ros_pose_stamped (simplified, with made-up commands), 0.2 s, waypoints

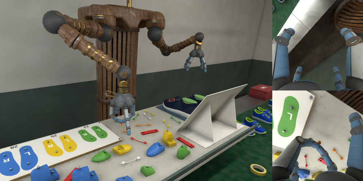R 517 -374 45, 0 0 -100, 34 94 0, 0, tips 0 -8 165, 131 0 169, 0 8 165, -131 0 169. L 267 604 220, 0 0 -100, 0 -100 0, 195, tips 0 110 179, 110 0 179, 0 -110 179, -110 0 179. Base. Camera 1336 -947 557, -74 60 -31, 62 79 4
right_pose: {position: {x: 0.5167, y: -0.3742, z: 0.0454}, orientation: {x: -0.172, y: -0.985, z: 0.000, w: 0.002}}
right_gripper: {position: 0.0000}
right_thumb: {thumb_x: 0.0000, thumb_y: -0.0082, thumb_z: 0.1646}
right_index: {index_x: 0.1309, index_y: 0.0001, index_z: 0.1686}
right_middle: {middle_x: -0.0004, middle_y: 0.0081, middle_z: 0.1650}
right_ring: {ring_x: -0.1314, ring_y: -0.0002, ring_z: 0.1688}
left_pose: {position: {x: 0.2669, y: 0.6042, z: 0.2200}, orientation: {x: 1.000, y: 0.000, z: -0.001, w: 0.001}}
left_gripper: {position: 0.1954}
left_thumb: {thumb_x: 0.0000, thumb_y: 0.1098, thumb_z: 0.1788}
left_index: {index_x: 0.1098, index_y: 0.0000, index_z: 0.1788}
left_middle: {middle_x: 0.0000, middle_y: -0.1098, middle_z: 0.1788}
left_ring: {ring_x: -0.1098, ring_y: 0.0000, ring_z: 0.1788}
base: {forward: 0.0000, left: 0.0000, turn_left: 0.000}

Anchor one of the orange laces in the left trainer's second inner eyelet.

right_pose: {position: {x: 0.5197, y: -0.3732, z: 0.0578}, orientation: {x: -0.172, y: -0.985, z: 0.000, w: 0.002}}
right_thumb: {thumb_x: 0.0000, thumb_y: -0.0038, thumb_z: 0.1608}
right_index: {index_x: 0.1307, index_y: 0.0001, index_z: 0.1691}
right_middle: {middle_x: -0.0004, middle_y: 0.0022, middle_z: 0.1611}
right_ring: {ring_x: -0.1307, ring_y: -0.0002, ring_z: 0.1685}
left_pose: {position: {x: 0.2670, y: 0.6042, z: 0.2200}, orientation: {x: 1.000, y: 0.000, z: -0.001, w: 0.001}}
base: {forward: 0.0002, left: 0.0001, turn_left: 0.000}
